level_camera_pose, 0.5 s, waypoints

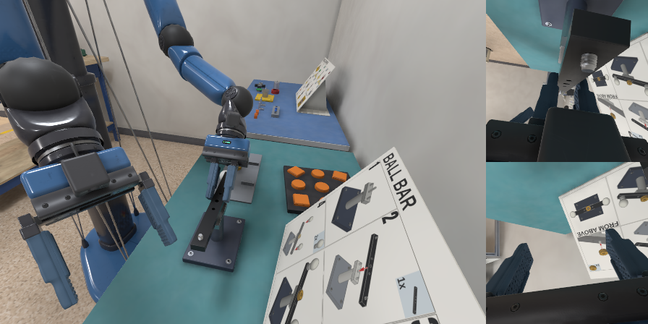R -118 232 153, 53 66 -54, 70 2 71, 94. L -32 304 354, -13 63 -77, 98 -1 -17, 24. Base. Camera 435, 3 53 85, 100 -6 0
R470558288553566446570502571094 L492576339487563423598499483024 B500500500

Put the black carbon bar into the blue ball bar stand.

R471559287553566447570502571094 L492580339487566426598500483000
